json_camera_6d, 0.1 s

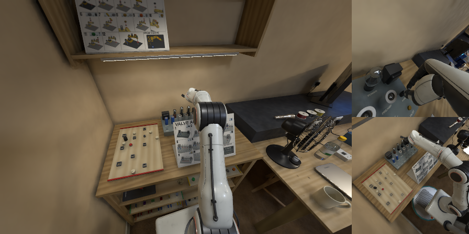R 218 -22 1034, 6 76 65, 77 -45 45, 0, tips 21 54 177, 23 79 178, 9 65 90, -15 61 80, -32 59 73. Base. Camera 1545, 0 -79 -61
{"arm": {"position": [0.218, -0.022, 1.034], "rotation": [-0.635, -0.472, 0.611, 0.770, -0.453, 0.450], "gripper": 0.000, "thumb": [0.021, 0.054, 0.177], "index": [0.023, 0.079, 0.178], "middle": [0.009, 0.065, 0.090], "ring": [-0.015, 0.061, 0.080], "little": [-0.032, 0.059, 0.073]}, "base": [0.000, 0.000, 0.000]}

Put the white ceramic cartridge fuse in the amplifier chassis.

{"arm": {"position": [0.218, -0.020, 1.035], "rotation": [-0.635, -0.472, 0.611, 0.770, -0.453, 0.450], "gripper": 0.000, "thumb": [0.023, 0.072, 0.170], "index": [0.026, 0.062, 0.171], "middle": [0.009, 0.064, 0.089], "ring": [-0.015, 0.062, 0.079], "little": [-0.031, 0.059, 0.073]}, "base": [0.000, 0.000, 0.000]}
